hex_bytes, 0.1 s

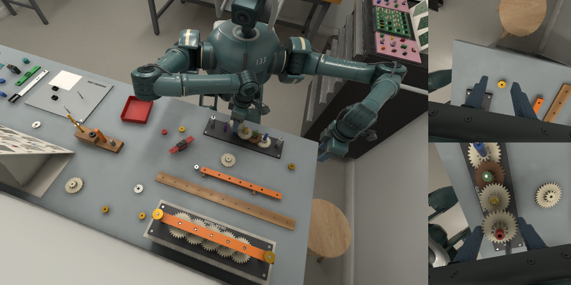R 129 685 494, 0 100 0, -33 0 -94, 62. L 417 652 348, 0 100 0, -33 0 -95, 42. Base. Camera 785, 5 86 50, 100 -5 0

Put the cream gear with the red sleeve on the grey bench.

8158157938008008009008008008008008008009D7800800800
